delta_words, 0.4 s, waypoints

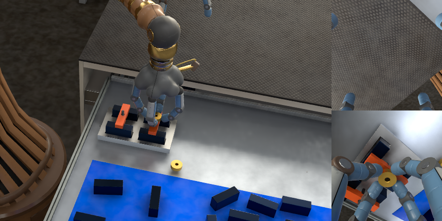R 63 1066 1140, 0 100 0, -28 0 -96, 29, tips 0 -23 175, 24 -1 177, 2 25 177, -25 1 177. L 94 871 1424, 0 100 0, -33 0 -94, 195, tips 0 110 179, 110 0 179, 0 -110 179, -110 0 179. Camera 1147, 6 68 74, 100 -8 0

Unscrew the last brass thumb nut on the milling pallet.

R up 1 cw 44 close 15t500501499i496501499m499497499r501500499 L near 1 tipaway 0
